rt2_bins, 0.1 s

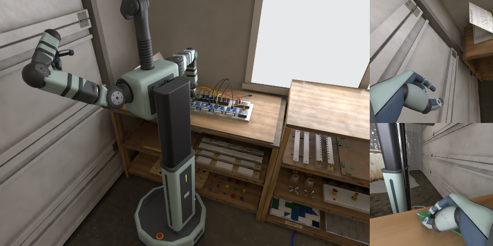R 105 -356 23, -62 29 -73, 41 91 1, 0, tips 14 31 105, 13 51 106, 6 36 61, -8 34 54. L 435 247 501, 0 0 -100, -93 36 0, 11, tips 13 -23 105, 13 -56 105, 5 -36 62, -8 -34 55. Base. Camera -792 718 996, 53 -61 -58, -77 -64 -3

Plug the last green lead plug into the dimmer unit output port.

0 128 128 128 128 128 128 255 128 128 128 128 128 128 128 128 127 128 128 127 128 128 128 128 128 128 221 128 128 128 128 128 128 128 128 128 128 128 128 128 128 128
